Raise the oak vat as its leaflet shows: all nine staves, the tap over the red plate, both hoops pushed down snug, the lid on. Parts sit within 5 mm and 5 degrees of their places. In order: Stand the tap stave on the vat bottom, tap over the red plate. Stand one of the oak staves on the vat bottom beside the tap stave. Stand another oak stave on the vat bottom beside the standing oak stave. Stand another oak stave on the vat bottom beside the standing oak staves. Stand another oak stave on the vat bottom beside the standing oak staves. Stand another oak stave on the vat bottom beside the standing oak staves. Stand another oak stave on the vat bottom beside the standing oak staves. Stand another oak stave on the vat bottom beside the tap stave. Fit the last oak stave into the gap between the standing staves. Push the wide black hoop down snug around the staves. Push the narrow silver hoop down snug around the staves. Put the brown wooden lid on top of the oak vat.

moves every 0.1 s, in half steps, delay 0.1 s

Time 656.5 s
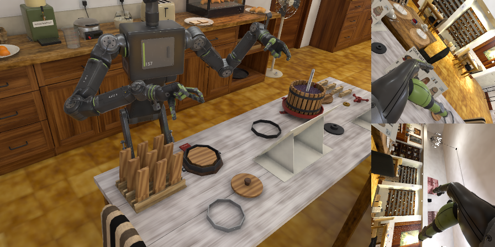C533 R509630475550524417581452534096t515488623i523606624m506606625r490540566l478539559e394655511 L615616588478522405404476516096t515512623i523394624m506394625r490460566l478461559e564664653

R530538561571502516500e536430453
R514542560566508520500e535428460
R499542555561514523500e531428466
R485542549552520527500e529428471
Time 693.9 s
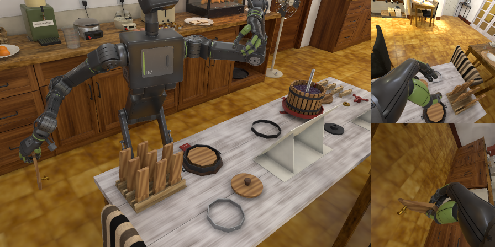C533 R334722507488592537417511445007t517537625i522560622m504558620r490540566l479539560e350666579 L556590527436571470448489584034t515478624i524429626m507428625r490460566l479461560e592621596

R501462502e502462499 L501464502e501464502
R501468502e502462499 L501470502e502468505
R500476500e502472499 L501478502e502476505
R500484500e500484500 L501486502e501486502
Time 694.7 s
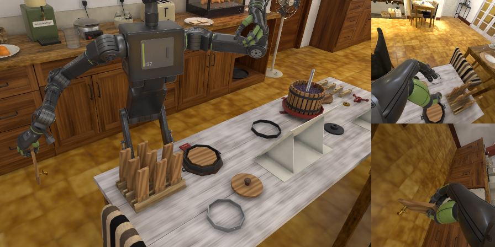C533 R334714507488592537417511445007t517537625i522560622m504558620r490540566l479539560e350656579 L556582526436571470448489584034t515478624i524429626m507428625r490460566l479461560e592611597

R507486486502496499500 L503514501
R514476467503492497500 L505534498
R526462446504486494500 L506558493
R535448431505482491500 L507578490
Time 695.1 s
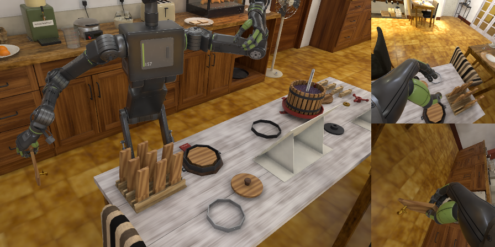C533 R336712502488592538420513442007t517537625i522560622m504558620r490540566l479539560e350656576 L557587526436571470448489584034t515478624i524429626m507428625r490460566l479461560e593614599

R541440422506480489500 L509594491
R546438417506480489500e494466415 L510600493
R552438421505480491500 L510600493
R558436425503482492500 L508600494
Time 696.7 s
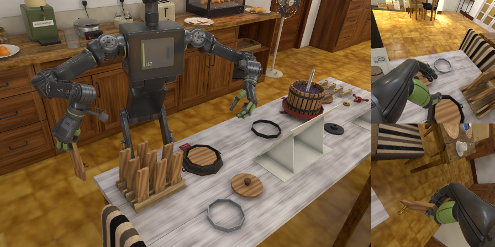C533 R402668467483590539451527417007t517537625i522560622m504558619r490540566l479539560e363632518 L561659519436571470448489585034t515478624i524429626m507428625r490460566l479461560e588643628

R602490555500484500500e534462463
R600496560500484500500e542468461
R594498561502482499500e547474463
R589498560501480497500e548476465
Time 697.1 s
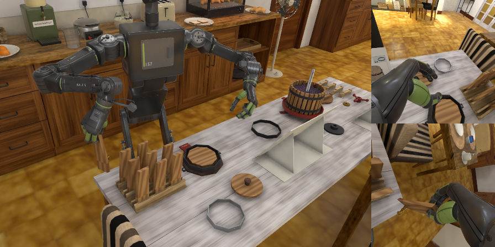C533 R423667478478590537461526412007t517537625i522560622m504558619r490540566l479539560e370623510 L561659518436571470448488585034t515478624i524429626m507428625r490460566l479461560e588643628

R591498564501478497500e556478463
R592500570502476499500e570482461
R595498569502474499500e581472461
R596502566502472499500e589464464
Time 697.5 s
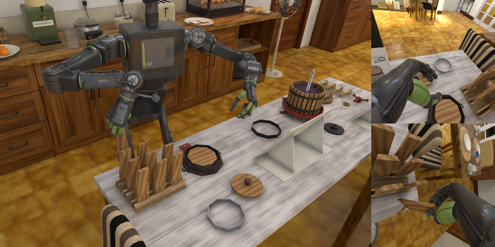C533 R443667492472590533477527407007t517537625i522560622m504558619r490540566l479539560e383619502 L561659519436571470448488585034t515478624i524429626m507428625r490460566l479461560e588643628

R594504562500470500500e599454470 Le499500498
R593504559499468498500e602444478
R592504561502466499500e606440487
R592502566502466499500e616438498
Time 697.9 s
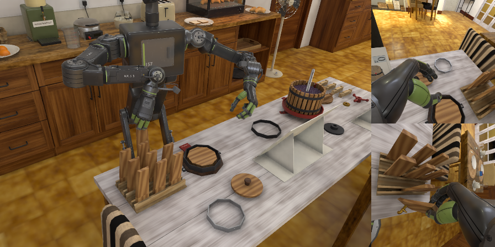C533 R463669504466590526499527404007t517537625i522560622m504558619r490540566l479539560e404609495 L561659518436571470448488585034t515478624i524429626m507428625r490460566l479461560e588643628

R590502567499466498500e614464505
R589502565499464498500e609488512
R591506564502464499500
R593508563502466499500
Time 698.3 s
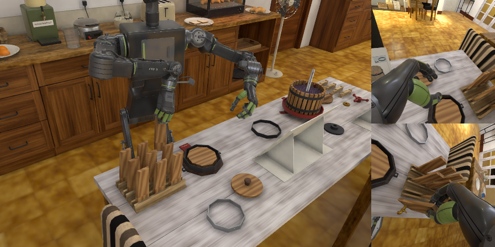C533 R483670518460590516524527407007t517537625i522560622m504558619r490540566l479539560e428601496 L561659519436571470448488585034t515478624i524429626m507428625r490460566l479461560e588643628

R594508562501466497500
R593506559501464497500
R588504559499466498500e583534537
R582502555499468498500e571550536
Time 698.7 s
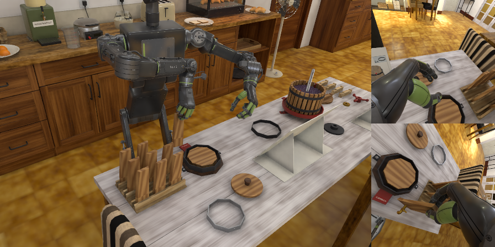C533 R503672530457590505547528416007t517537625i522560622m504558619r490540566l479539560e450603502 L561659519436571470448488585034t515478624i524429626m507428625r490460566l479461560e588643628

R570506538502474499500e554554531 Le500500500
R557508518502480499500e535538524
R536510497499490498500e520524515
R521506484e507510506
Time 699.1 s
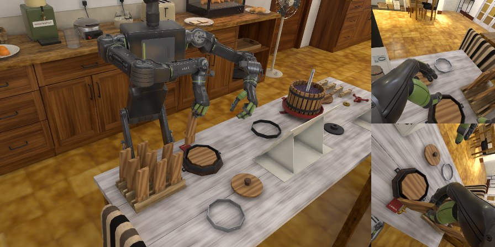C533 R518674537456590498561528426007t517537625i522560622m504558619r490540566l479539560e462613509 L561659519436571470448488584034t515478624i524429626m507428625r490460566l479461560e588643628

R508506488e500502500
R500500496
hold
hold
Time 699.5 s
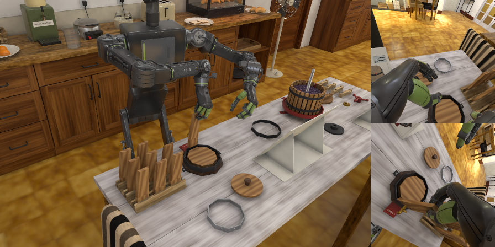C533 R520675535457590498562527426007t517537625i522560622m504558619r490540566l479539560e463614510 L561659519436571470448488585034t515478624i524429626m507428625r490460566l479461560e588643628

hold
hold
R495498502 L494498501
L492496502
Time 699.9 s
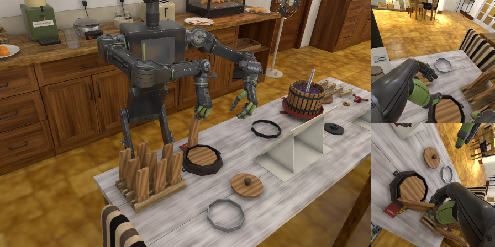C533 R520675535457590498562527426007t517537625i522560622m504558619r490540566l479539560e463614510 L561659519436571470448488584034t515478624i524429626m507428625r490460566l479461560e588643628

R494498501
hold
R496496502
hold
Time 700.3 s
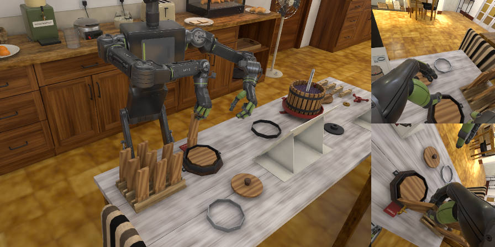C533 R520675535457590498562527426007t517537625i522560622m504558619r490540566l479539560e463614509 L561659519436571470448488585034t515478624i524429626m507428625r490460566l479461560e588643628

R498498501
R498502496501498502500
R499504494
R498506496e497514499
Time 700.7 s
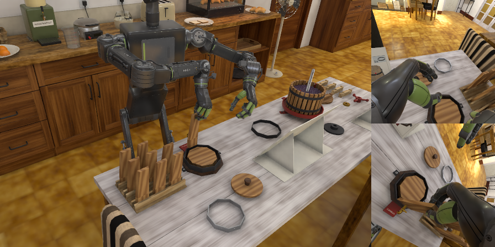C533 R520676534456590498562528427007t517537625i522560622m504558619r490540566l479539560e463614509 L561659519436571470448488585034t515478624i524429626m507428625r490460566l479461560e588643628

R497506499500498500500e501520502
R498506501e498524501
R498506501500500500500e502524504
R496496502e503494501
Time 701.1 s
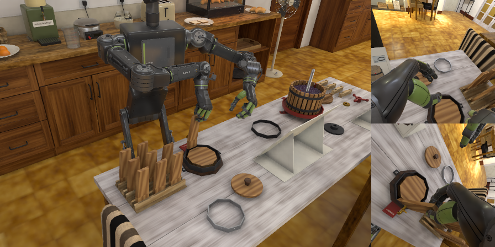C533 R520677534456590497562528427007t517537625i522560622m504558619r490540566l479539560e462618509 L561659519436571470448488585034t515478624i524429626m507428625r490460566l479461560e588643627

Re503490501
hold
hold
hold
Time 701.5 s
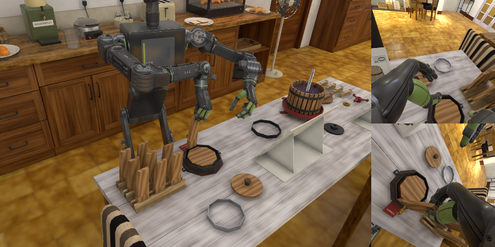C533 R520677534456590498562528427007t517537625i522560622m504558619r490540566l479539560e462618509 L561659519436571470448488585034t515478624i524429626m507428625r490460566l479461560e588643628

hold
R498492501
R498488501
R496488502
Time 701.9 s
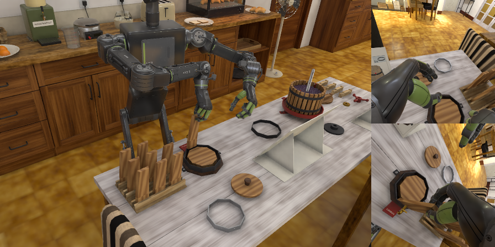C533 R520677534456590498562528427007t517537625i522560622m504558619r490540566l479539560e462618509 L561659519436571470448488585034t515478624i524429626m507428625r490460566l479461560e588643628

R496494502
hold
hold
R498500501
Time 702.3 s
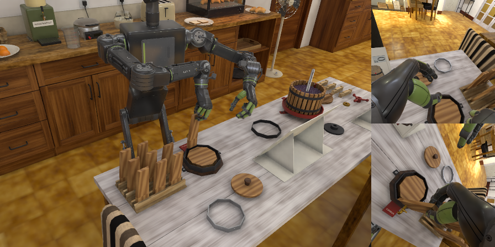C533 R520676534456590498562528427007t517537625i522560622m504558619r490540566l479539560e462617509 L561659519436571470448488585034t515478624i524429626m507428625r490460566l479461560e588643628

R497504499500502500500
R499506498500504500500
R499506498
R498508501
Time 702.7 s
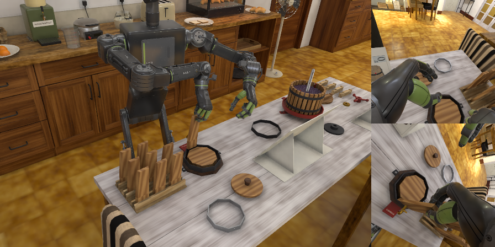C533 R520677533456590498561529426007t517537625i522560622m504558619r490540566l479539560e462618509 L561659519436571470448488585034t515478624i524429626m507428625r490460566l479461560e588643628

R496510502
R498510501
R498510501
R499510503
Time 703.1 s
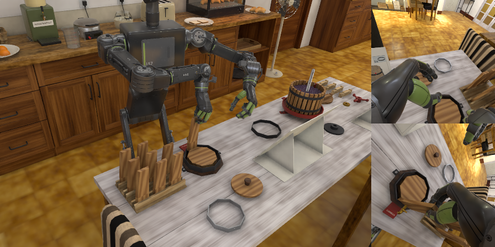C533 R520680533456590498561528426007t517537625i522560622m504558619r490540566l479539560e462619510 L561659519436571470448488585034t515478624i524429626m507428625r490460566l479461560e588643628

R498510501502500499500
R496510502e498516501
R496510500e499522503
R496508502
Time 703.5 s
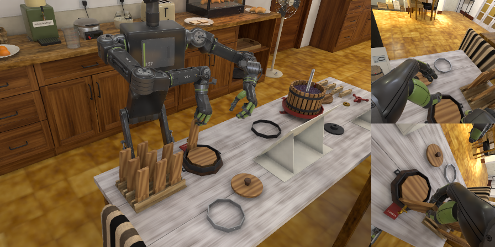C533 R520683534456590499561529426007t517537625i522560622m504558619r490540566l479539560e462622510 L561659519436571470448488585034t515478624i524429626m507428625r490460566l479461560e588643628

R498506501
R498508501e502514504
hold
R496496502
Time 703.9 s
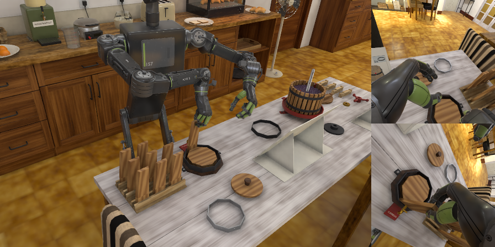C533 R520684533456590499561529426007t517537625i522560622m504558619r490540566l479539560e462625510 L561659519436571470448488585034t515478624i524429626m507428625r490460566l479461560e588643628

hold
hold
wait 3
Rt500514495i500494498m500495498
Rt500503499i500498499m500499499
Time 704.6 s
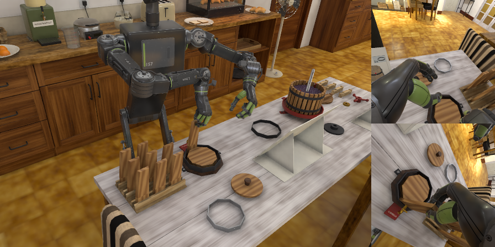C533 R520684533456590499561529426007t517537625i522560622m504558619r490540566l479539560e462625510 L561659519436571470448488585034t515478624i524429626m507428625r490460566l479461560e588643627

Rt500499500i500501500m500502500
Rt500497500i500504501m500504501
Rt500492499i500508501m500508501
Rt499485499i501515503m501512504
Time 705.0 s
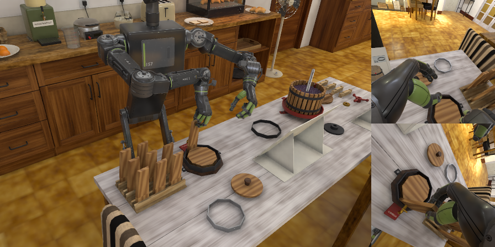C533 R520684533456590499561529426013t517534625i522563622m504561620r490540566l479539560e462625510 L561659519436571470448488585034t515478624i524429626m507428625r490460566l479461560e588643627

R497498499t499489499i501511502m502509504
Rt499494500i501503502m502503504
Rt499499500i501496501
R498496501m501499501
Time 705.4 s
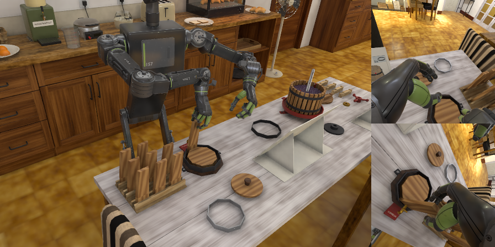C533 R520684533456590499561529426036t516522624i523574625m506571625r490540566l479539560e461625510 L561659519436571470448488585034t515478624i524429626m507428625r490460566l479461560e588643627

R498494501i500498500
Rt500501500m500501500
hold
hold
R496480502e504484500 L482498495
